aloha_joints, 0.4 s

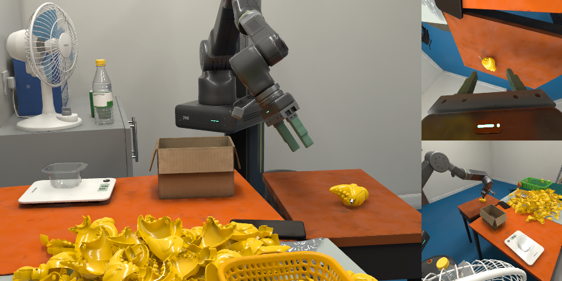R joints -42 68 40 36 60 65, 583 552 144, -14 55 -82, -63 -69 -35, 67. Torso joints 430. Camera 1663 986 425, -82 -52 -23, -53 85 -2
[-0.734, 1.181, 0.690, 0.621, 1.049, 1.130, 0.61, 0.430]

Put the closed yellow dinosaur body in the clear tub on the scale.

[-0.812, 1.330, 0.539, 0.640, 1.002, 1.169, 0.61, 0.430]
